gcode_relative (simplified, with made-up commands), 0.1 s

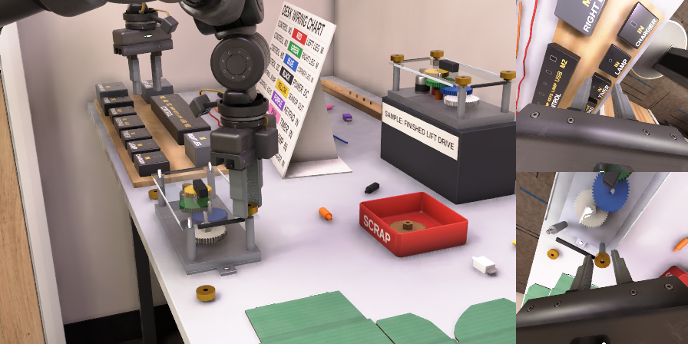R 492 -334 889, 0 0 -100, 71 71 0, 32. L 433 192 953, 0 0 -100, -94 -33 0, 35. Base. Camera 251 -1207 1272, 27 90 -35, 95 -30 -3

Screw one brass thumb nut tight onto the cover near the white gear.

T1 G91 G1 X-0.6 Y0.1 Z-0.2 A-0.1 B-0.4 C11.9 S31.5
